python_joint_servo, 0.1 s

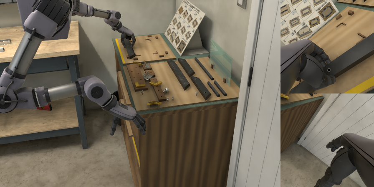R joints -42 14 136 0 -58 8, 257 -318 93, -1 -10 -100, 100 5 -2, 96, tips 15 -12 123, 26 105 124, 5 106 125, -16 106 122, -40 102 103. L joints -8 59 64 86 -37 -36, 370 694 41, 0 0 -100, -100 -3 0, 29, tips 15 -24 124, 22 -68 126, 5 -68 125, -12 -43 55, -28 -40 51. Torso joints 598. Base. Camera 196 -1315 843, 10 86 -51, 99 -14 -4
right.servo_j([-0.734, 0.248, 2.375, 0.002, -1.011, 0.145])
right.gripper.move(0.096)
right.move_thumb(0.015, -0.012, 0.123)
right.move_index(0.026, 0.105, 0.124)
right.move_middle(0.005, 0.106, 0.125)
right.move_ring(-0.016, 0.106, 0.122)
right.move_little(-0.040, 0.102, 0.103)
left.servo_j([-0.136, 1.023, 1.116, 1.504, -0.643, -0.621])
left.gripper.move(0.029)
left.move_thumb(0.015, -0.024, 0.124)
left.move_index(0.022, -0.068, 0.126)
left.move_middle(0.005, -0.068, 0.125)
left.move_ring(-0.012, -0.043, 0.055)
left.move_little(-0.028, -0.040, 0.051)
torso.move(0.598)
base.move(0.000, 0.000, 0.000)

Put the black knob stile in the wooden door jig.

right.servo_j([-0.736, 0.248, 2.375, 0.001, -1.010, 0.146])
left.servo_j([-0.150, 1.028, 1.122, 1.515, -0.633, -0.623])
left.gripper.move(0.014)
left.move_thumb(0.021, -0.065, 0.106)
left.move_index(0.020, -0.045, 0.118)
left.move_middle(0.005, -0.048, 0.116)
